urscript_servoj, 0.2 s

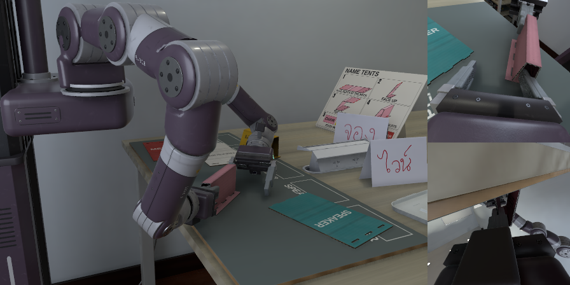R joints 67 91 6 115 -103 -69 150, 293 -220 60, 70 69 -19, -70 71 2, 2. L joints -22 88 25 22 -123 -79 -138, 411 -149 32, -53 -68 -51, -78 63 -2, 94. Torso joints 732. Base. Camera 29 -977 400, 32 91 -27, 94 -33 0
servoj([1.1761, 1.5808, 0.1038, 2.0116, -1.8035, -1.2111, 2.6129]) # right
rq_move(250) # right
servoj([-0.3777, 1.5418, 0.4431, 0.3758, -2.1444, -1.3813, -2.4057]) # left
rq_move(0) # left
set_torso([0.732])
set_base([0.000, 0.000, 0.0000])

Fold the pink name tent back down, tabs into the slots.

servoj([1.1683, 1.5743, 0.1056, 2.0184, -1.7927, -1.2139, 2.6110]) # right
rq_move(255) # right
servoj([-0.3780, 1.5374, 0.4507, 0.3765, -2.1434, -1.3732, -2.4162]) # left
set_base([0.000, 0.000, 0.0001])
